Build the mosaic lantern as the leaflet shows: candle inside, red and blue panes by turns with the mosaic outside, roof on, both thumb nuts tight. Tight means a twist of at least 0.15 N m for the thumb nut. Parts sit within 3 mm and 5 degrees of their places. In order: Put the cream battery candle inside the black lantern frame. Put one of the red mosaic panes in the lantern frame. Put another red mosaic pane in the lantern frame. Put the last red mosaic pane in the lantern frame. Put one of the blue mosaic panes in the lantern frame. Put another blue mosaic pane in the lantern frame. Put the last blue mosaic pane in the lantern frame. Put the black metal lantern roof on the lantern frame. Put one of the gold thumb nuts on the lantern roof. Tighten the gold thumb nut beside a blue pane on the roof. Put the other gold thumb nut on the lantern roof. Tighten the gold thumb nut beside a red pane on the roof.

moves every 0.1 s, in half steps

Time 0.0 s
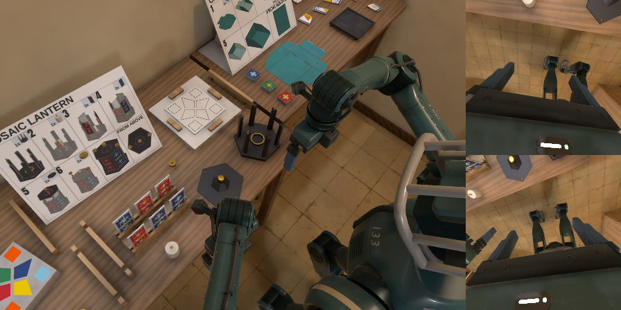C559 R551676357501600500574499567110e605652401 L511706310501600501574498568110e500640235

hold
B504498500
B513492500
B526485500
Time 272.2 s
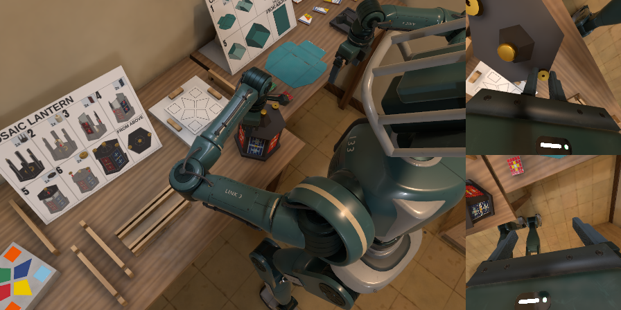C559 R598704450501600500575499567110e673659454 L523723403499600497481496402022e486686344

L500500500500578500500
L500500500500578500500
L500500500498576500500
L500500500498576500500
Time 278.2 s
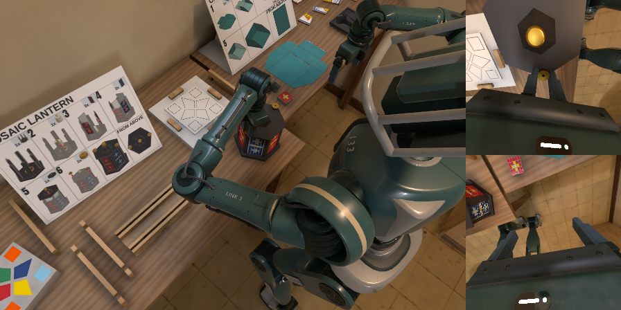C559 R598704450501600500575499567110e673659454 L524723403501600497540497408022e487690344

L500500500498578500500
L500500500500578500500
L500500500500578500500
L500500500500578500500
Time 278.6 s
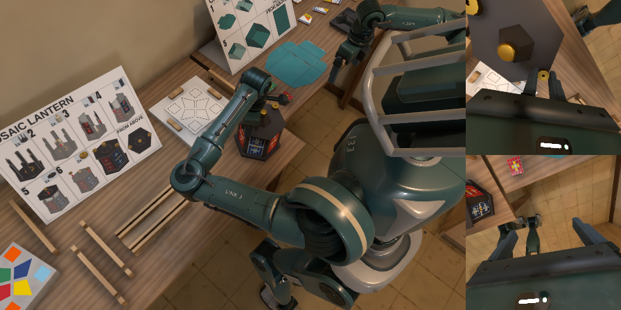C559 R598704450501600500575499567110e673659454 L523723403499600496481496402022e486687344

L500500500498578500500
L500500500498576500500
L500500500500576500500
L500500500500578500500
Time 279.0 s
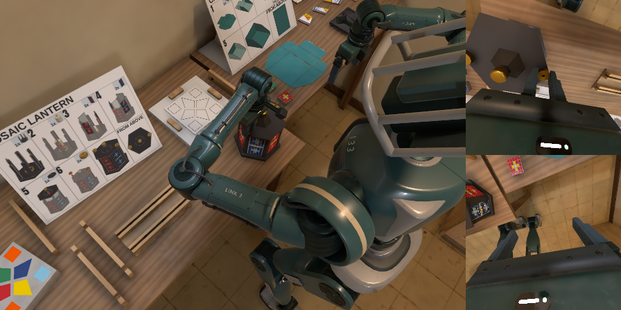C559 R598704450501600500575499567110e673659454 L522723404497600497435496424022e485685344

L500500500500578500500
L500500500498578500500
L500500500498578500500
L500500500500578500500
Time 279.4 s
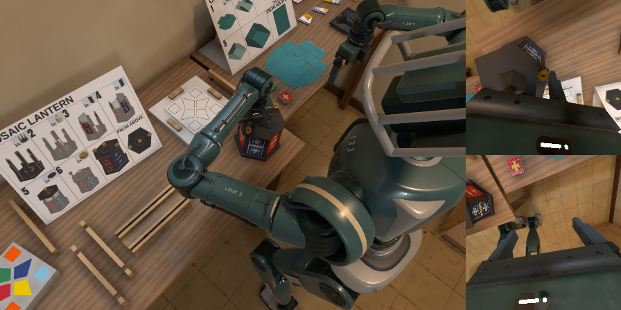C559 R598704450501600500575499567110e673659454 L522723406496600498402496482022e485683344

L500500500500568500500
L500500500500538500500
hold
hold
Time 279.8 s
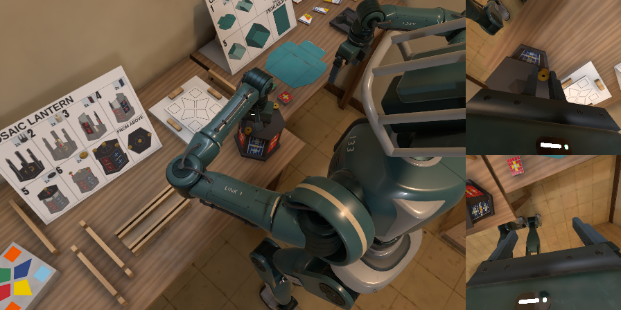C559 R598704450501600500575499567110e673659454 L522723406496600500401496513022e484682344

L500500500500500500514
hold
hold
hold
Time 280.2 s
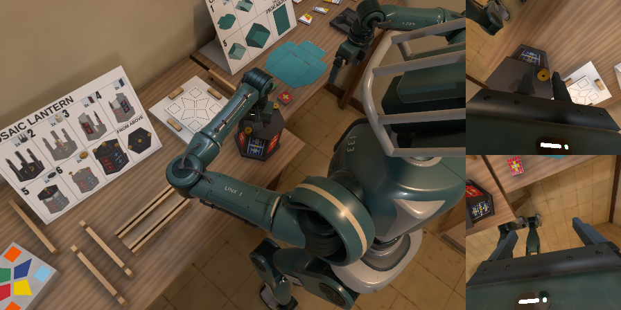C559 R598704450501600500575499567110e673659454 L522723406496600500401496514036e484682344

hold
hold
L500500500500486500500
L500500500500440500500
L500500500502400500500
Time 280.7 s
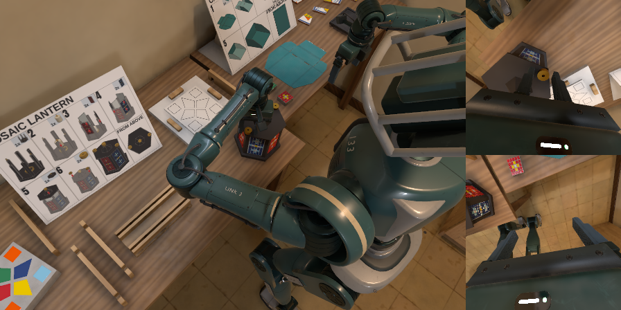C559 R598704450501600500575499567110e673659454 L522723406496600499400496493036e485683344

L500500500502386500500
L500500498500384500500
L500500500500382502500
L500500500500382502500
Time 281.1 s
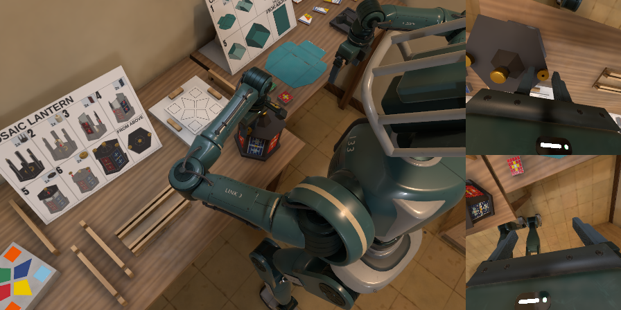C559 R598704450501600500575499567110e673659454 L522723404497600496442496418036e486686345

L500500500502382500500
L500500500502384500500
L500500500500384500500
L502500500500382500500
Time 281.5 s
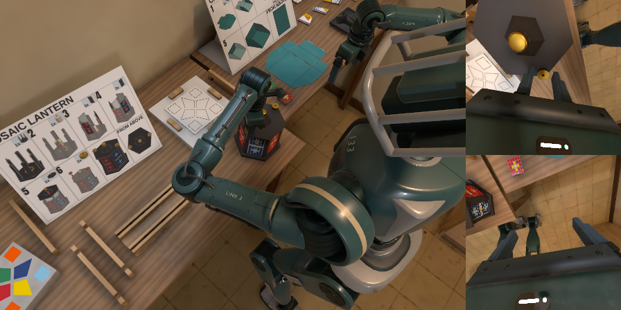C559 R598704450501600500575499567110e673659454 L524723403500600496517496401036e487691344

L502502500500382502500
L500502500500384502500
L500500500502384500500
L500500500502398500500
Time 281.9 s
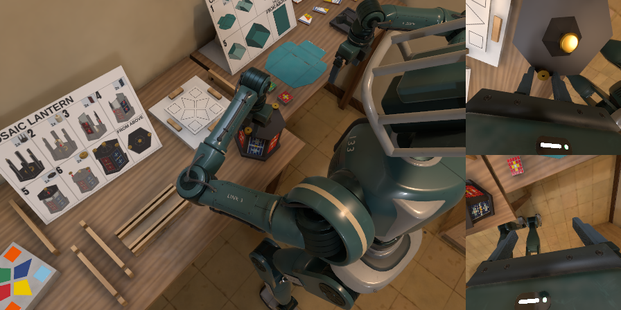C559 R598704450501600500575499567110e673659454 L526723404503600498592497462036e490696344

L500500500500442500500
hold
hold
hold
hold
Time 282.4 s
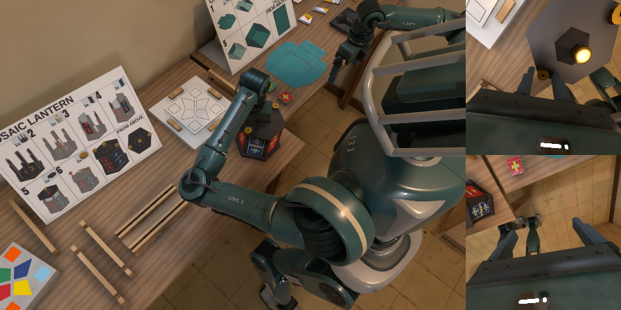C559 R598704450501600500575499567110e673659454 L527723404503600499599497487036e491697344

L500500500500500500494
hold
hold
L500500500500500500494
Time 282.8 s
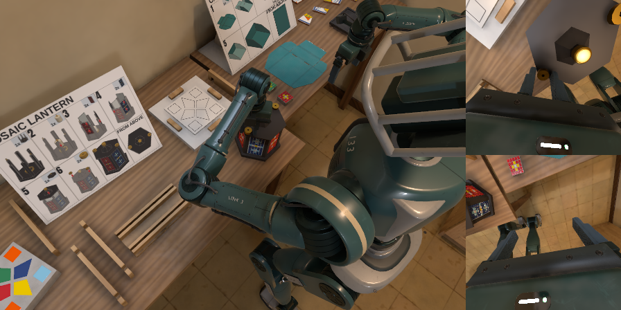C559 R598704450501600500575499567110e673659454 L527723404503600499599497487030e491697344

hold
L500500500500500500494
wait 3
L502500500500500500494
hold
hold
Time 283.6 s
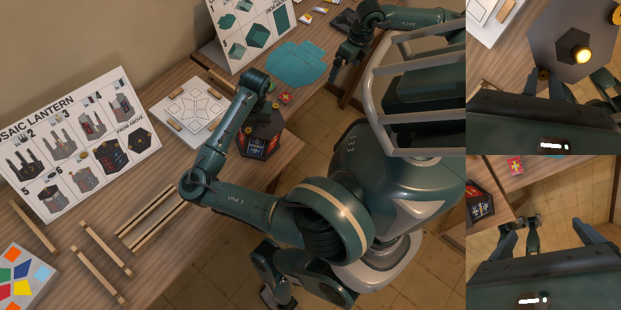C559 R598704450501600500574499567110e673659454 L526723404503600499599497487021e491697344

L500500500500510500500
L500500500500540500500
L502500500500566500500
L500500500500576500500
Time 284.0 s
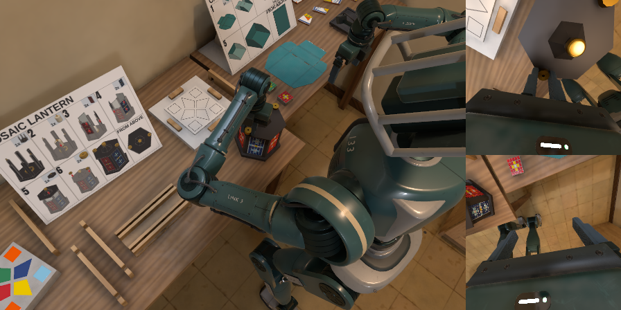C559 R598704450501600500575499567110e673659454 L526723404502600498592497460021e490695344

L500500500498578500500
L500500500498578500500
L500500500500578498500
L500500500500578500500
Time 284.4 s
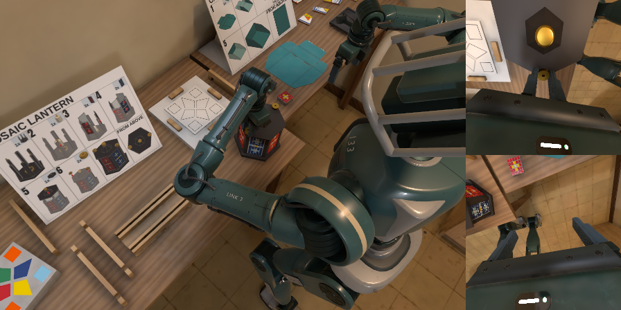C559 R598704450501600500575499567110e673659454 L525723403501600497553497415021e488692344

L500500500498578500500
L500500500498578500500
L500500500500578500500
L500500500500578500500
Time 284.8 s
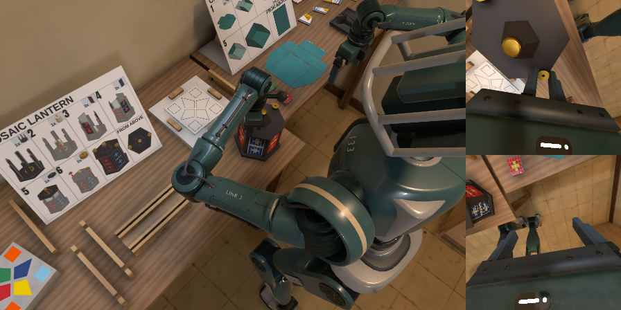C559 R598704450501600500575499567110e673659454 L523723403499600496496496400021e487689344

L500500500498578500500
L500500500498576500500
L500500500500576500500
L500500500500578500500
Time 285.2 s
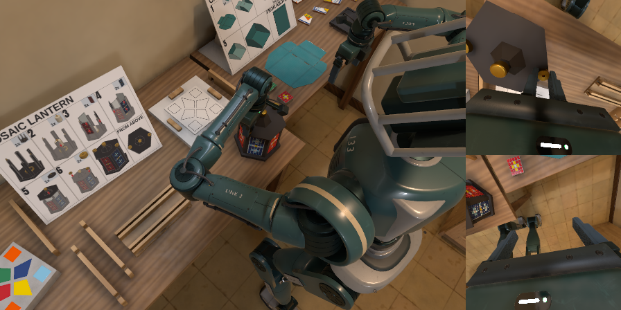C559 R598704450501600500575499567110e673659454 L522723404497600497441496420021e486686344

L500500500498578500500
L500500500498578500500
L500500500500578500500
L500500500500578500500
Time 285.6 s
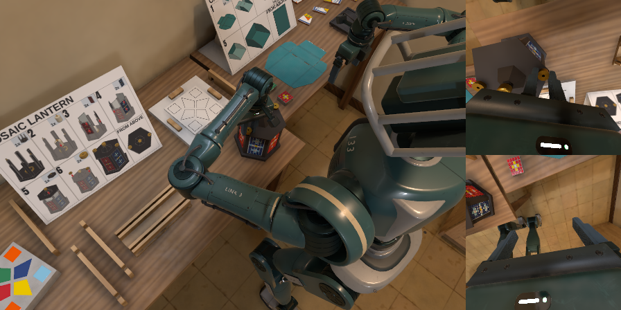C559 R598704450501600500575499567110e673659454 L522723405496600498406495467021e485684344

L500500500500578500500
L500500500500568500500
L500500500498538500500
hold
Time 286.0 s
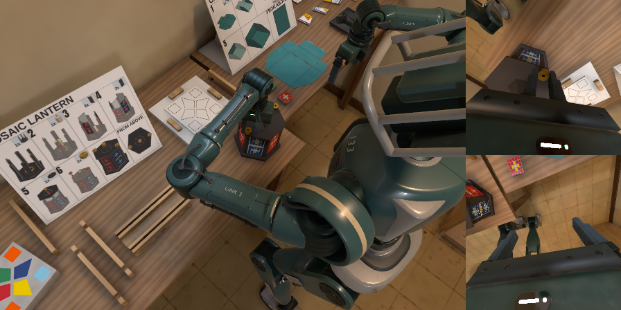C559 R598704450501600500575499567110e673659454 L522723406495600500401495513021e484682344

hold
L500500500500500500515
L500500500500500500514
hold
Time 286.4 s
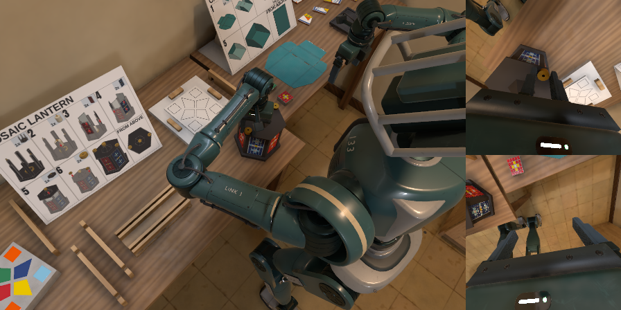C559 R598704450501600500575499567110e673659454 L522723406495600499401495514027e484682344

hold
hold
hold
L500500500500500498500e498492500
Le495484497
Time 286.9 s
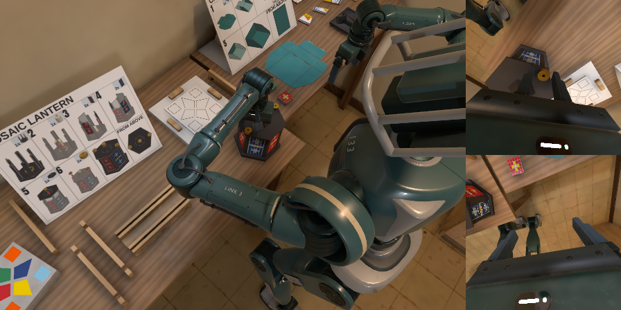C559 R598704450501600500575499567110e673659454 L522723406496600499401496514035e484682344

L500500502500500498500e495484497
Le497492497
L500500500
hold
hold
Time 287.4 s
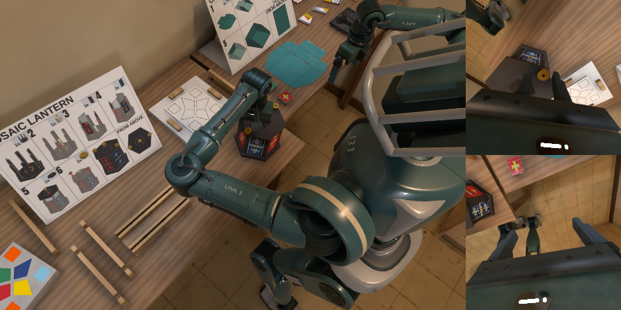C559 R598704450501600500574499567110e673659454 L522723407497600500401497514035e484679344

L500500500500474500500
L500500500500426500500
L500500500502394500500
L500500498502384500500
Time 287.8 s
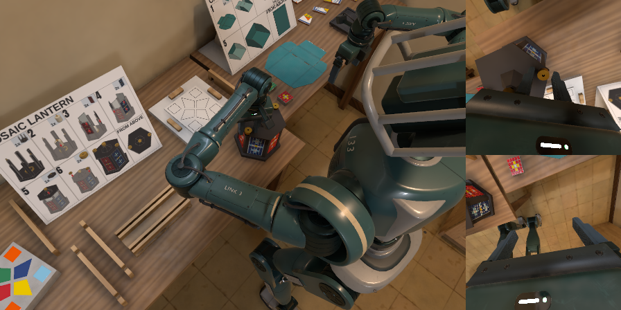C559 R598704450501600500575499567110e673659454 L521723405497600499406497466035e484681344

L500502498502382500500
L500500500500384500500
L502500500500384500500
L500500502502382502500
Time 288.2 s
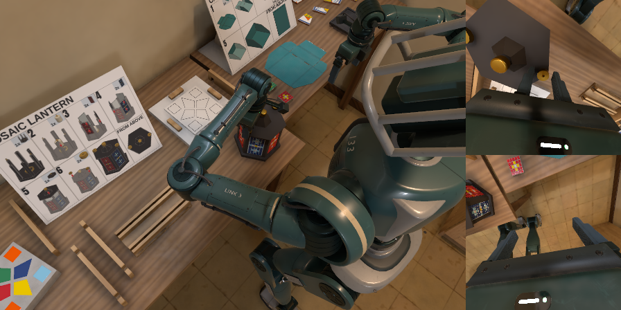C559 R598704450501600500575499567110e673659454 L523723403499600498468497405035e485685344

L500500500500382502500
L500500500500384500500
L500500500502384500500
L500500500502382500500
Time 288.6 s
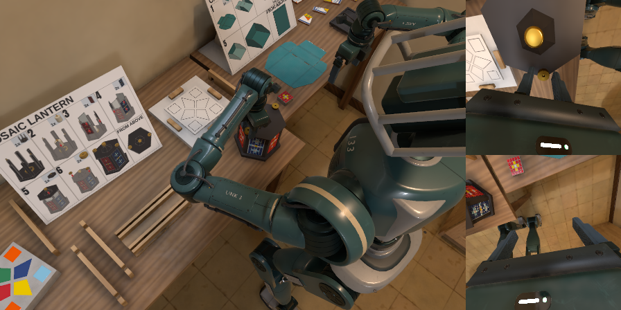C559 R598704450501600500575499567110e673659454 L525723403500600498554498416035e487689344

L500500500500384500500
L500502500500384500500
L500500500500410500500
L500500500500456500500
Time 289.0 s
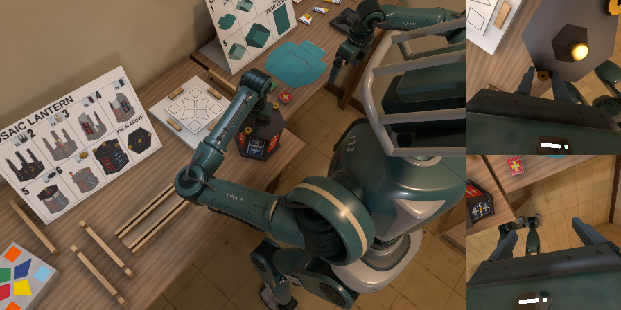C559 R598704450501600500575499567110e673659454 L526723404502600499598498482035e489693344

hold
hold
hold
hold
L500500500500500502494
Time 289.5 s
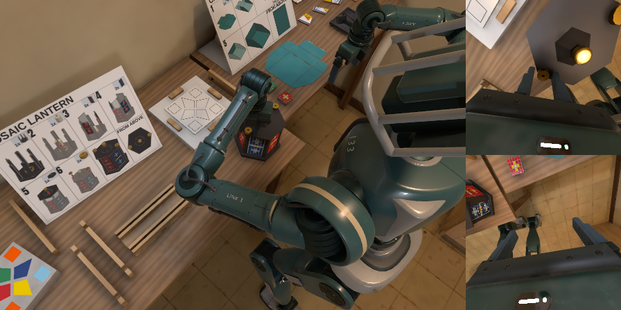C559 R598704450501600500575499567110e673659454 L527723404502600499599498487035e489694344

hold
L500500500500502500494
hold
L498500500500500500494
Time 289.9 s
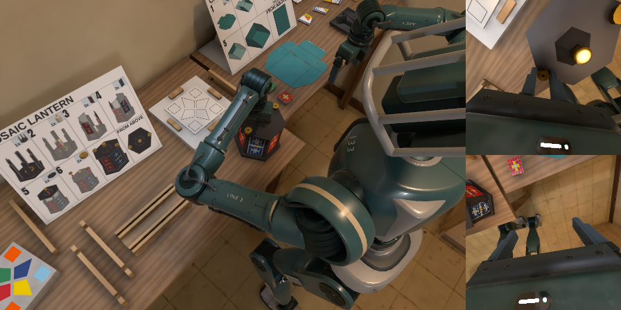C559 R598704450501600500575499567110e673659454 L526723404501600499599499486025e489694344

hold
L500500498500500500494
hold
hold
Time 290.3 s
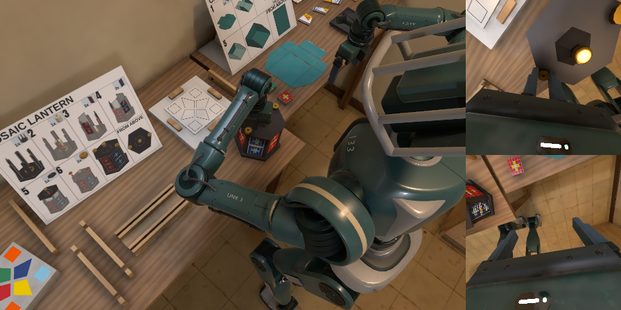C559 R598704450501600500575499567110e673659454 L526723404501600499599499486021e489694344

L500500500
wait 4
L500500500500518500500
L500500500500550500500
L500500500500570500500
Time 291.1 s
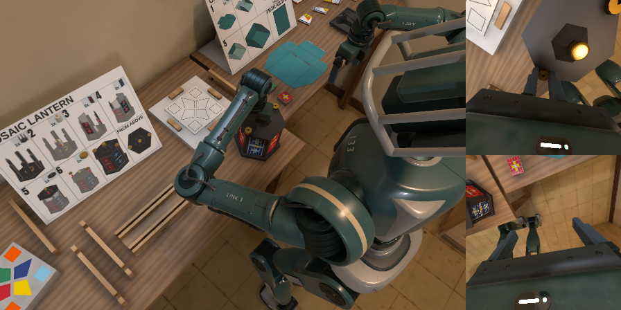C559 R598704450501600500575499567110e673659454 L526723404501600499597499475021e488693344

L500500500498576500500
L500500500498578500500
L500500500498578498500
L500500500498578498500
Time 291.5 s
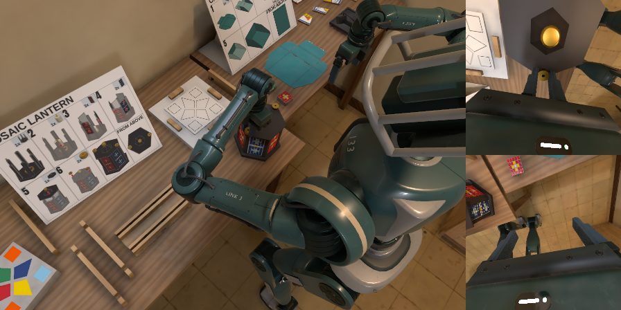C559 R598704450501600500575499567110e673659454 L525723403500600498561498421021e487690344

L500500500500578500500
L500500500500578500500
L500500500500576500500
L500500500498576500500
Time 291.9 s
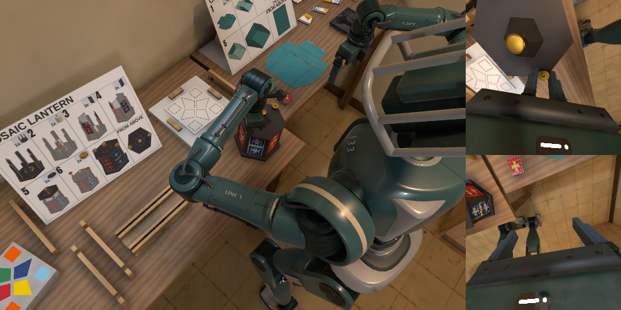C559 R598704450501600500575499567110e673659454 L523723403499600498506498400021e486687344

L500500500498578500500
L500500500500578500500
L500500500500578500500
L500500500498578500500
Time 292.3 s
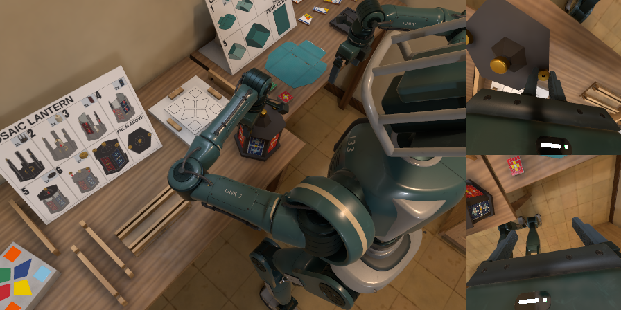C559 R598704450501600500575499567110e673659454 L522723404498600498449497414021e485685344

L500500500498578500500
L500500500500580500500
L500500500500580500500
L500500500500470500500
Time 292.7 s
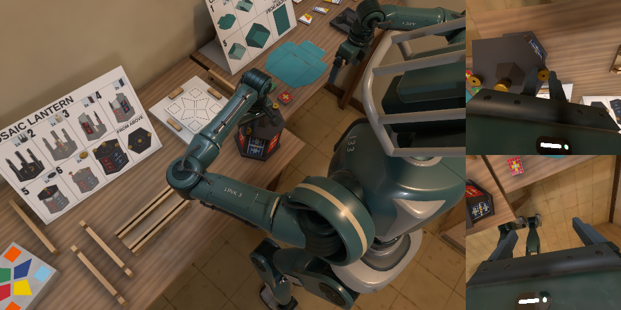C559 R598704450501600500575499567110e673659454 L522723405497600499410497457023e484683344

L500500500500434500504
L500500500500476500504
hold
hold
L500500500500500500515
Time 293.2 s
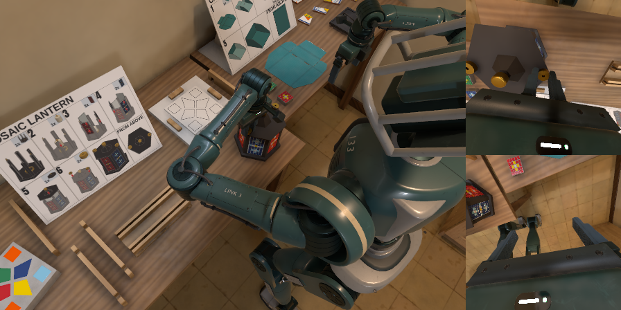C559 R598704450501600500575499567110e673659454 L522723404498600498425497434021e485684344

L500500500500500500514
hold
hold
hold
hold
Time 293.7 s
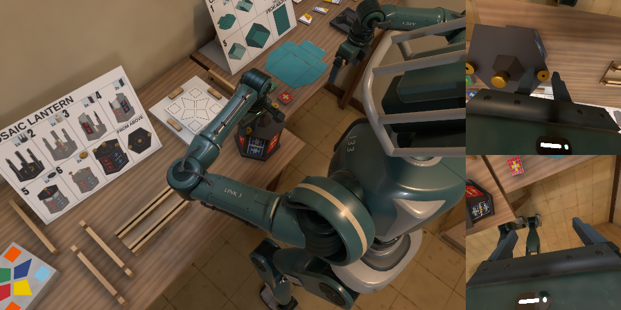C559 R598704450501600500575499567110e673659454 L522723404498600498425497434035e485684343

L500500500500476500500
L500500500500430500500
L500500500502400500500
L500500500502392502500
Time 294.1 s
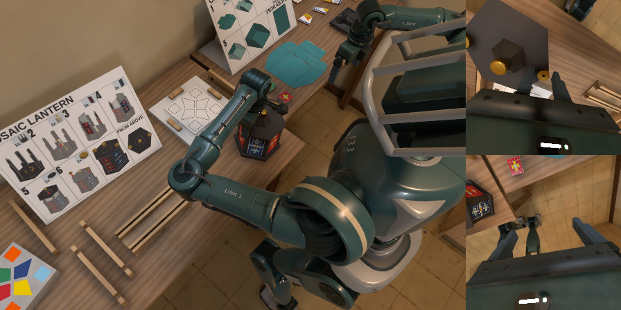C559 R598704450501600500575499567110e673659454 L522723404499600498453498412035e485686343

L500500500500392500500
L500502500500416500500
L500500500500460500500
hold
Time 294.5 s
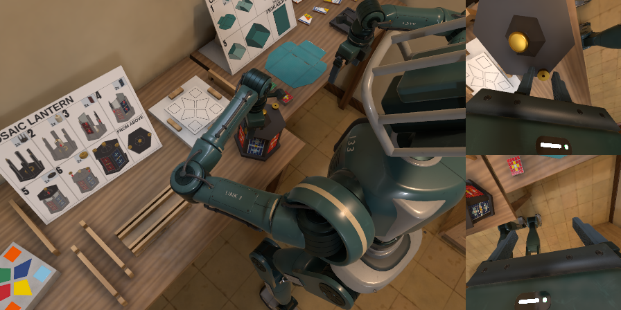C559 R598704450501600500575499567110e673659454 L524723403500600498520498402035e486689344

L500500500
hold
hold
L500500500500500500494
hold
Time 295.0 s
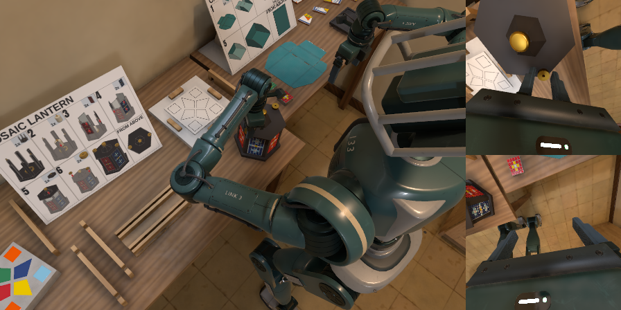C559 R598704450501600500575499567110e673659454 L524723403500600498520498402029e486689344

L500500500500500500494
hold
L500500500500500500494
hold
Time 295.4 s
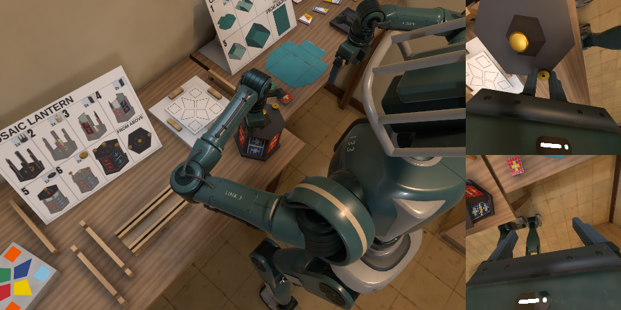C559 R598704450501600500575499567110e673659454 L524723403500600498520498402022e486689344

hold
L500500500500500500494
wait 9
L500500500500504500500
L500500500500514500500
L500500500500520500500
L500500500500522500500
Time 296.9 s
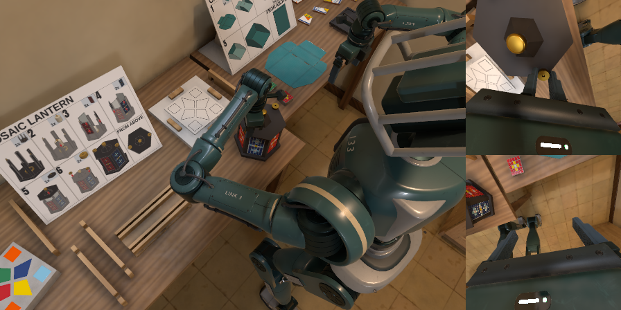C559 R598704450501600500575499567110e673659454 L524723403500600498511498401022e486688344

L500500500500522500500
L500500500500522500500
L500500500500520500500
L500500500500520500504
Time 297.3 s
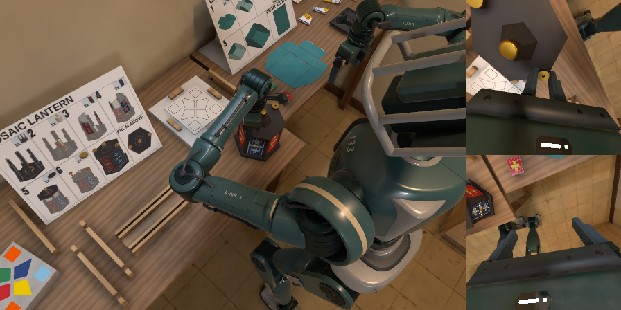C559 R598704450501600500575499567110e673659454 L523723403499600498495498400021e486688344

L500500500500520500500
L500500502500522500500
L500500500500522500500
L500500500500516500500
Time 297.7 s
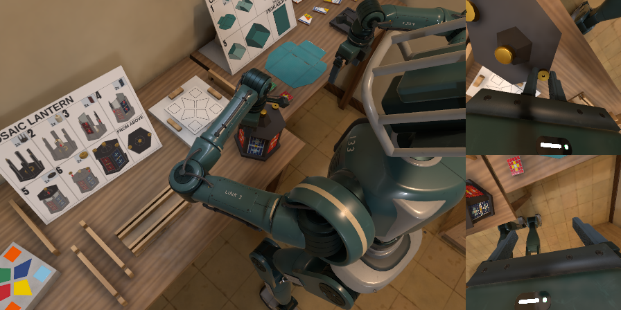C559 R598704450501600500575499567110e673659454 L523723403499600498480498402022e486687344

L500500500500512500500
L500500500500508500500
L500500500500508500500
L500500500500498500500
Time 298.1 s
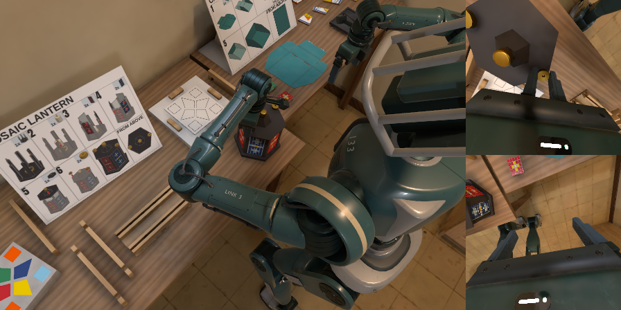C559 R598704450501600500575499567110e673659454 L523723403499600498473498404022e485687344

hold
hold
hold
hold
L500500500500500500514
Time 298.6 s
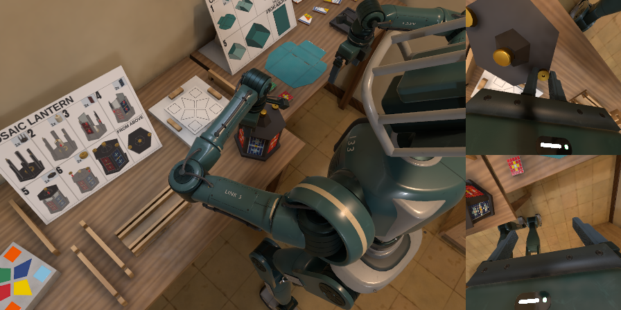C559 R598704450501600500575499567110e673659454 L523723403499600498475498403022e485687344

hold
hold
hold
hold
hold
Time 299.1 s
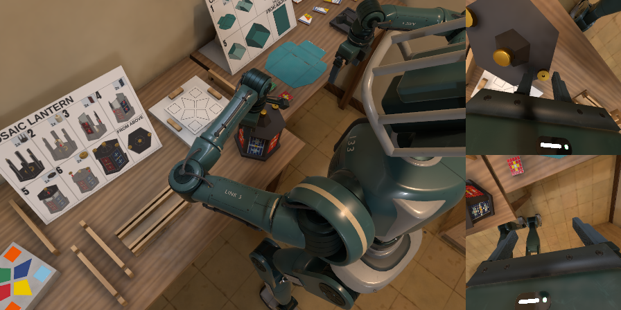C559 R598704450501600500575499567110e673659454 L523723403499600498475498403036e485687343

L500500500500472500500
L500500500500424500500
L500500500500420500500
L500500500500460500500
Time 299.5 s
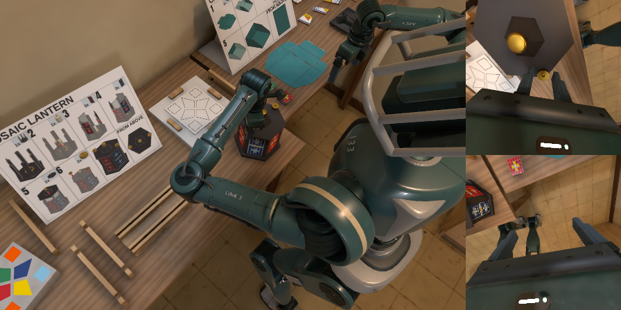C559 R598704450501600500575499567110e673659454 L524723403500600498519498402036e486689344

L500500500500490500500
hold
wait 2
L500500500500500500464
hold
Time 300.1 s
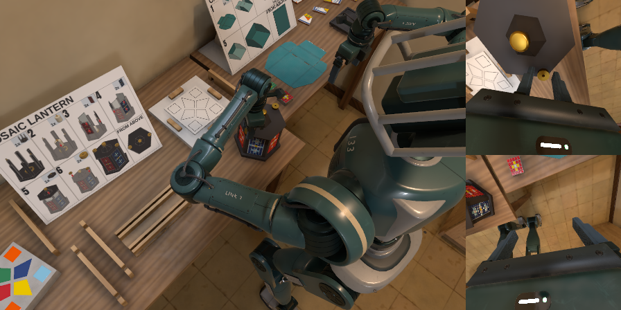C559 R598704450501600500575499567110e673659454 L524723403500600498520498402034e486689344

hold
hold
hold
hold
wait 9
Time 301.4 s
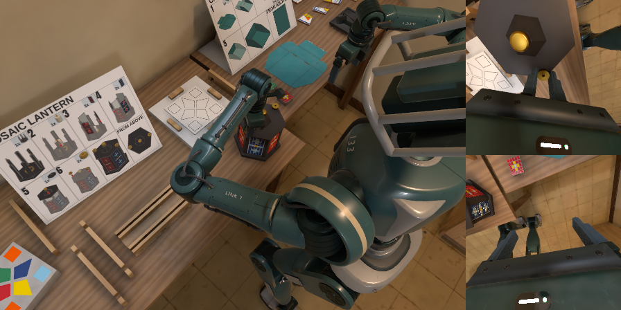C559 R598704450501600500575499567110e673659454 L524723403500600498520498402022e486689344

L500500500500506500500
L500500500500514500500
L500500500500520500500
L500500500500522500500
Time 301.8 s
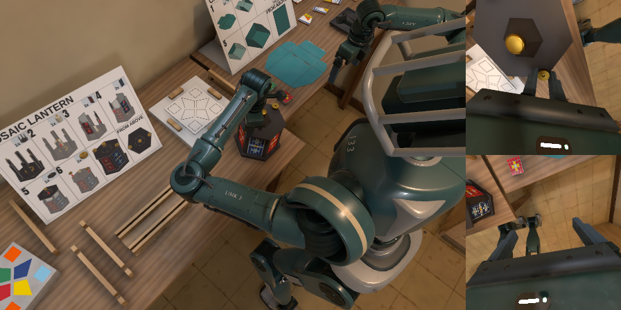C559 R598704450501600500575499567110e673659454 L524723403500600498509498400022e486688344

L500500500500522500500
L500500500500522500500
L500500500500520500500
L500500500500520500500
